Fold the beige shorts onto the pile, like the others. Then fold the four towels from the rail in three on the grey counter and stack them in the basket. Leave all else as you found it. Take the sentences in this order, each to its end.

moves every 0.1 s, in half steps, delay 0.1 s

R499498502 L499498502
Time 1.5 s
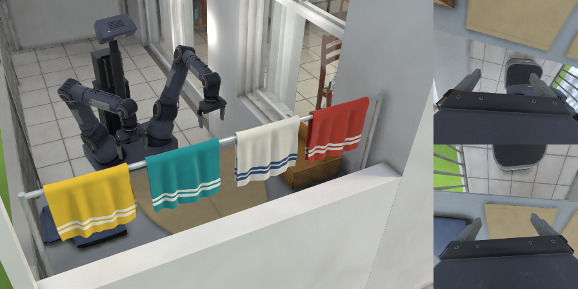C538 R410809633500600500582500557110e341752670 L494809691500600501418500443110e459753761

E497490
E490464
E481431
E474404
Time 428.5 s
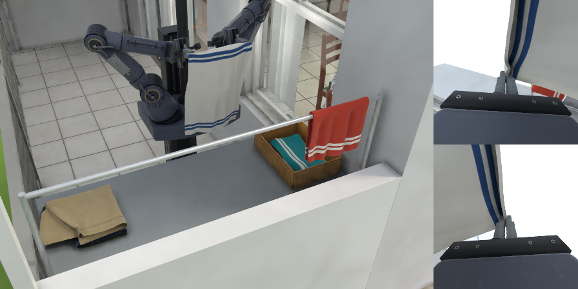C538 R479689632542466416485406530003e378692673 L530689657542466416515594470003e550690767

hold
hold
Le507502496
Le518504488
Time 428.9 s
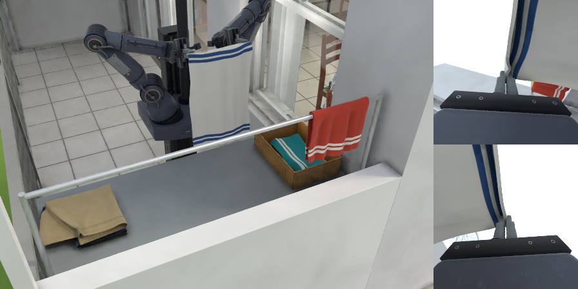C538 R479689632542466416485406530003e378692673 L530689657542466416515594470003e551690767

Le522506485
Le523504483
Le523504483
Le521504483
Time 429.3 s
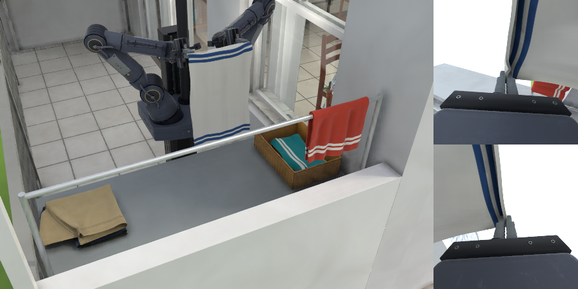C538 R479689632542466416485406530003e378692673 L530689657542466416515594469003e555691764

L500500500e522506481
Le522506481
Le524506479
Le524506479
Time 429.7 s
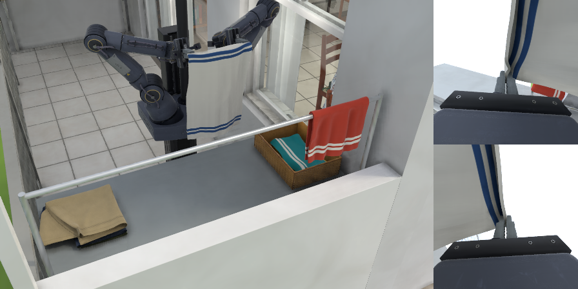C538 R479689632542466416485406530003e378692673 L530689657542466416515594469003e561692759

Le523508477
R501500498 L500502500e520508478
R504502491 L504504491e510502486
R506506483 L509506482502500501500e497494495
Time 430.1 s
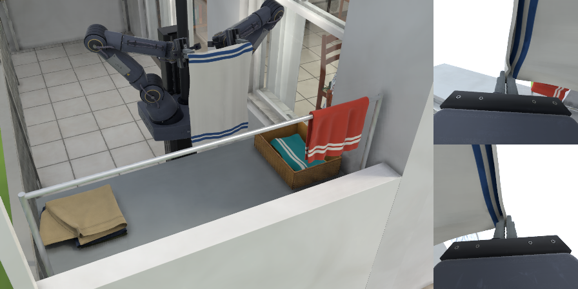C538 R479690631542466416485406530003e379692674 L531690656542466416515594469003e564694755

R508508477 L510506478
R510508476 L510508476
R513510472501500502500 L511510474
R512510470 L513510472502500501500
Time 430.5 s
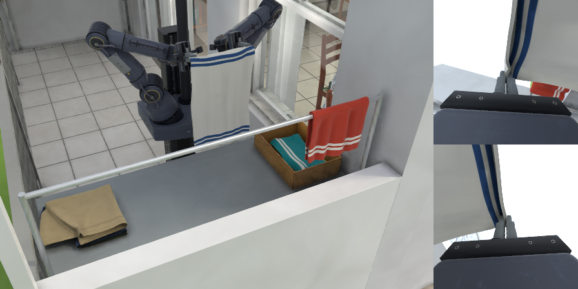C538 R482691625542466416485406530003e382689675 L533692651542466416515594470003e561691755

R512510470504500501500 L514510471504500501500
R512510470504500501500 L514510469503500503500
R514512469503500503500 L514512469503500503500
R515512467503500503500 L514512469504502501500
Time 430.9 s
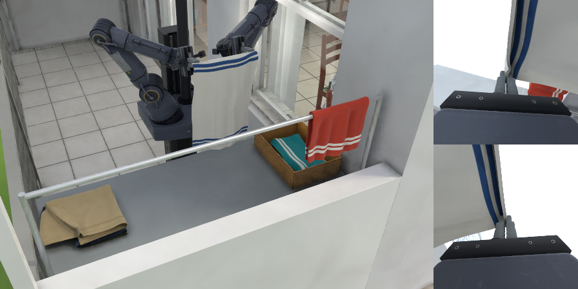C538 R485694618542469415486405528003e387686676 L536694644543469415514595472003e555687753

R513512464506500502500 L515512467506502502500
R515512465506500502500 L515512465505500503500
R515514465505500503500 L515512465505500503500
R514514462507500504500 L516512463507500504500
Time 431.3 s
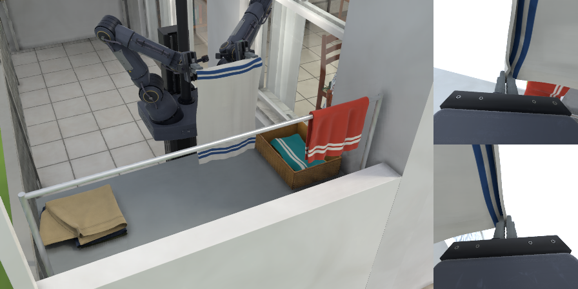C538 R488697610543473414488404525003e393683677 L540697635543473414512596475003e548683751

R516514463507500504500 L516514463507500504500
R516514463507500504500 L516514463507500504500
R516514461507500504500 L516514461507500504500
R515514458509500504500 L518514461509500504500
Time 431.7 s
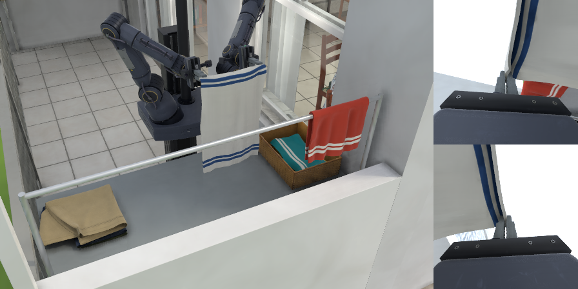C538 R492700602543478413490403520003e398681677 L543700628543478413510598480003e542680747

R514514460509500504500 L516514461509500504500
R517514459509500504500 L517514459509500504500e452486469
R518516455511500505500 L517516457511500505500
R518518455513500507500 L518516455513500505500
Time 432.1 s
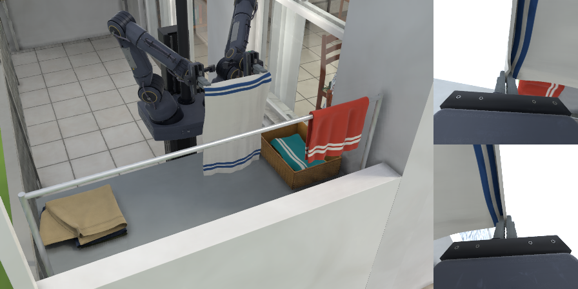C538 R496704591544486411494401512003e407678676 L548704617544486411506599488003e530676739

R518518453516500508500 L520518454516500508500
R518518453516500508500 L518518453518500509500
R516518455518500509500 L518518455518500509500
R515518456520500509500e537496499 L517518457518500509500
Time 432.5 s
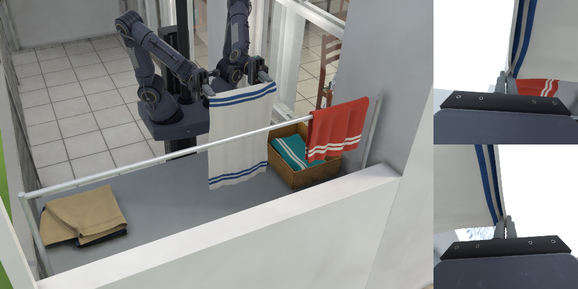C538 R500708580544500410500400500003e415677674 L552708606544500410500600500003e522676730

R514516462520500509500 L515516465520500509500
R514514471518500509500 L514514471520500509500
R508512475518500509500 L510512476518500509500
R506510479516500508500 L509516480518500509500e422510457
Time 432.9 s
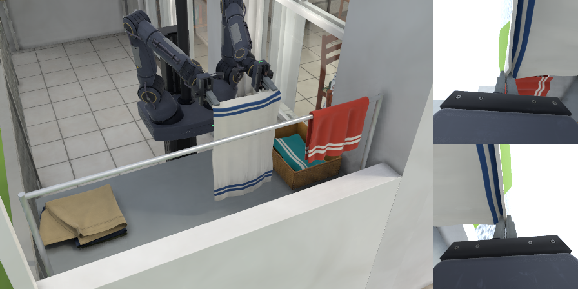C538 R503711573544516412507401486003e422677675 L556712599544516412493599515003e514676723

R505510483516500508500 L513526481520498509500e373530432
R504508486516502508500 L508508486514498508500e338556415
R502506486514502508500 L499488487509502506500e370564421
R503506488514500508500e517502490 L500494492513500507500
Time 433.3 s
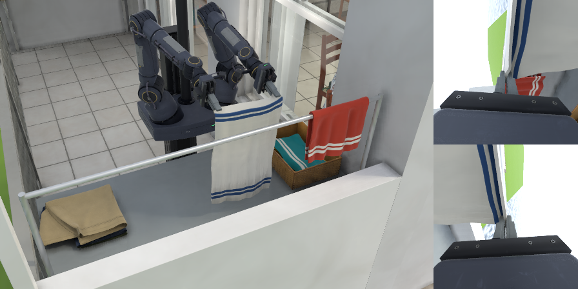C538 R505713569542529414513404474003e428677675 L557714594542529414487596526003e486685708

R507506489514500508500 L504504491514500508500
R508506492514500508500 L508510494514500508500
R503508495514500508500 L506508493514500508500
R501506496514500508500 L503506495515500506500
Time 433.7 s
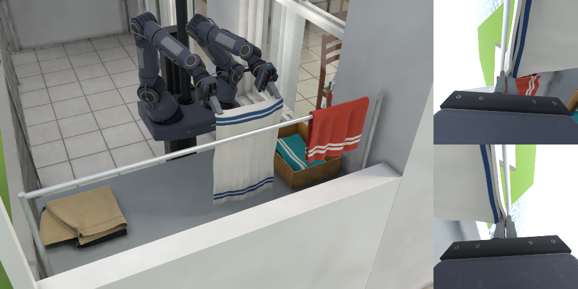C538 R506715566540541418518409464003e429678670 L558715592540541418482591536003e481692698

R501504498514500508500 L503504497515500506500
R502504499515500506500 L502504499513500505500
R502504501513500505500 L502504501513500507500
R502504501511500507500 L502502501513500507500
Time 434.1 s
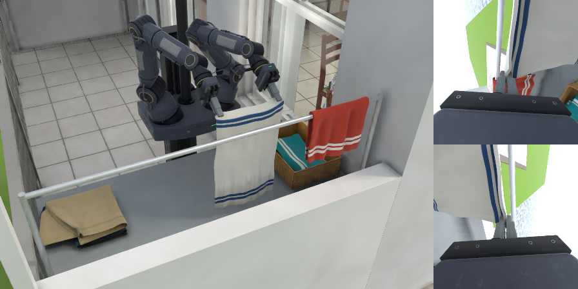C538 R506716565538551423522414455003e429679666 L558717591538551423478586545003e482694694

R499502502511500507500 L501500502511500505500
R499500504511500505500 L499502504511500505500
hold
hold
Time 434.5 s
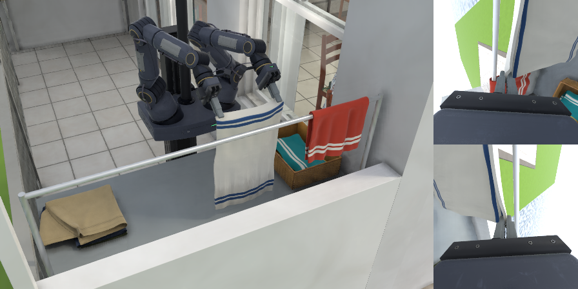C538 R506717565537557427525418449003e429679664 L558717591536557427475582552003e484695691

hold
hold
hold
L501498504
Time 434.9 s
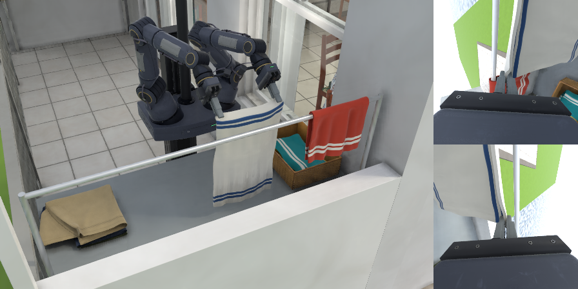C538 R506717565537557426525418449003e429679664 L558717591536557427475582551003e484695691

R501498504
hold
hold
hold
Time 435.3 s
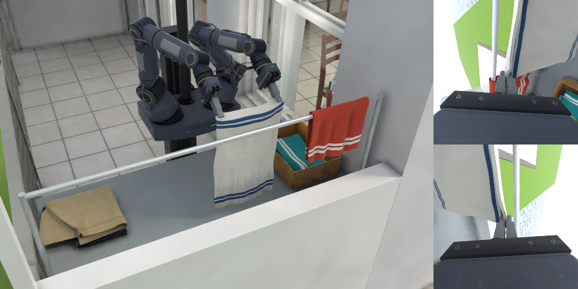C538 R507717565537557426525418449003e429679664 L558717591536557426475582551003e484695691

hold
hold
hold
hold
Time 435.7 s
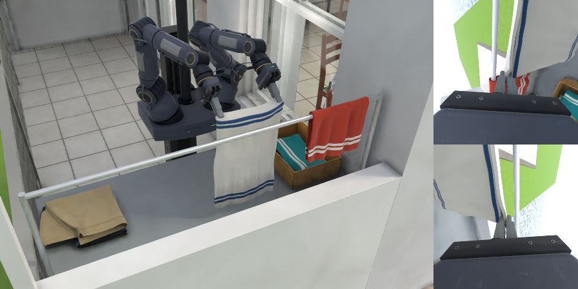C538 R506717565537557426525418449003e429679664 L558717591536557426475582551003e484695691

hold
hold
hold
hold
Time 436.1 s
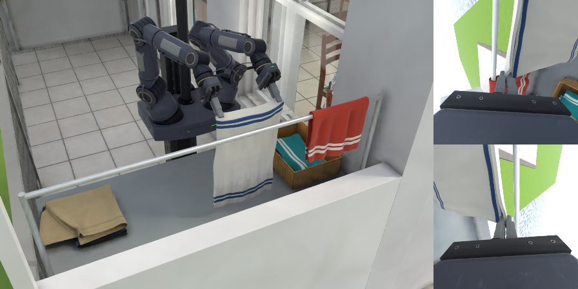C538 R506717565537557426525418449003e429679664 L558717591536557426475582551003e484695691

hold
hold
hold
hold
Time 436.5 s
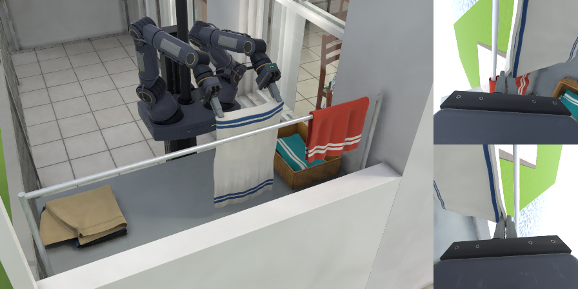C538 R506717565537557426525418449003e429679664 L558717591536557426475582551003e484695691

hold
hold
hold
hold
hold
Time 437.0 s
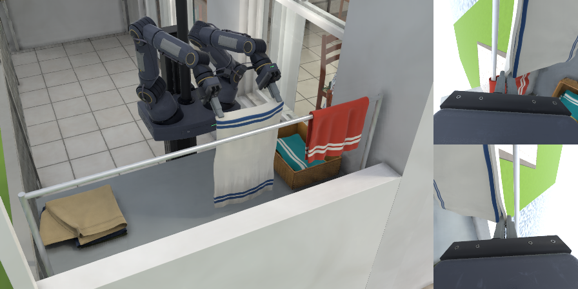C538 R506717565537557426525418449003e429679664 L558717591536557426475582551003e484695691

hold
hold
hold
hold
hold
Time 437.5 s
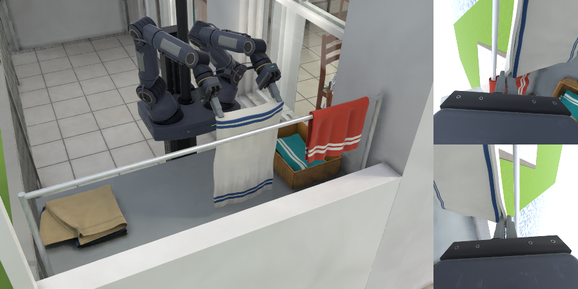C538 R506717565537557426525418449003e429679664 L558717591536557426475582551003e484695691

hold
hold
hold
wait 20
R499504504505500503500 L499504504506500502500
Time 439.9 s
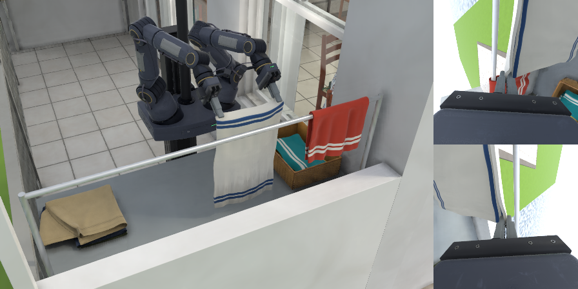C538 R506717565537557426525418449003e429679664 L558717591536557426475582551003e484695691

R498512506509500504500 L498510506509500504500
R498516506511500505500 L498514506509500504500
R498518506511500505500 L500518506509500504500
R496520507509500504500 L498520506509500504500
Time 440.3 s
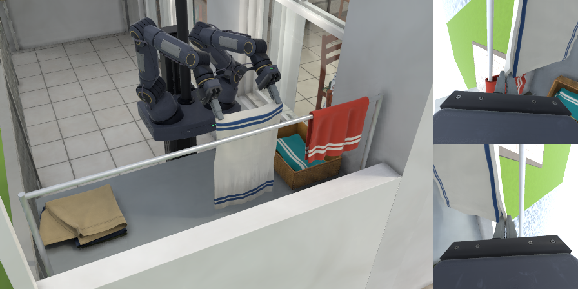C538 R506720566535563431528423443003e430680662 L558720592535563430472578557003e485695690

R496526509507500504500 L497524510507500504500
R495530513505500503500 L495528513505500503500
R491532518505500503500 L491532518505500503500
R490534522505500503500 L490536522507500504500e485506502
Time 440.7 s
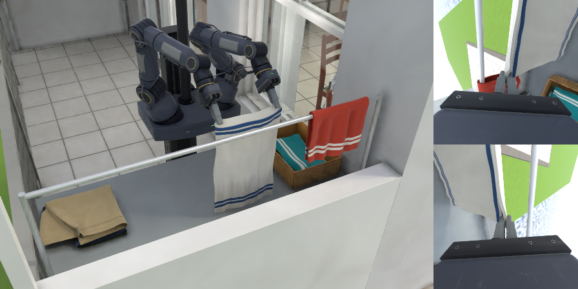C538 R505726568533567434530426440003e430680662 L557726593533567433471575560003e485695690

R490534524505502503500 L490538524507500504500
R490534524505502503500 L490536524505500503500
R490534524507500504500 L490532524506500502500
R489532528507498504500 L489532526506498502500
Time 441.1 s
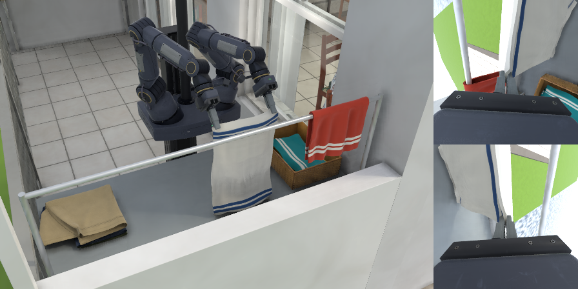C538 R503734572531570436531429437003e429680663 L555734598531570436469571563003e482695691

R489532528506500502500e495498511 L487534528507498504500
R488532530506500502500e497498512 L486534529507500504500
R486532531507500504500 L488532532505500503500
R483532533507500504500 L487532534505500503500
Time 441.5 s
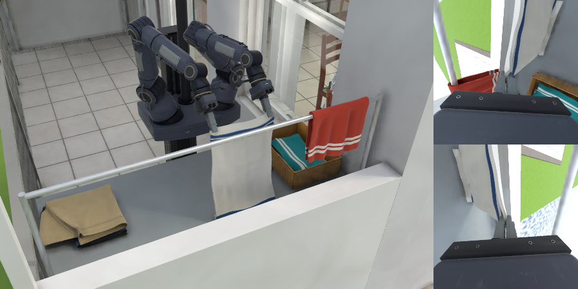C538 R500742578530574440533433434003e426679665 L552742604530574440467567566003e479695695

R483534533505500503500 L485532533507500504500e484502512
R485534535505500503500 L485532535508500502500e483504510
R485532535507500504500 L485534535506500502500e484502514
R484530537507500504500 L484532537505500503500e487498517
